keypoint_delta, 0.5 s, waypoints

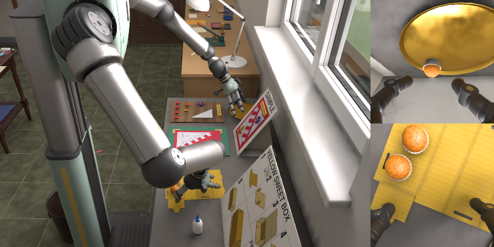R 19 933 864, -14 96 25, 87 0 50, 100, tips 0 -60 145, 23 103 129, 0 58 146, -23 103 129. L 282 891 1425, 58 79 -18, 29 1 96, 51, tips 0 35 145, 23 -102 129, 0 -34 146, -23 -101 131. Base. Camera 963, 0 58 81, 100 1 0

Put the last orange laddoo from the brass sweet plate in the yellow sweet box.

R500500500500500500500500500t500500500i500500500m500500500r500500500 L518500495504499505501500497t500500500i500501500r500498499 B500500500
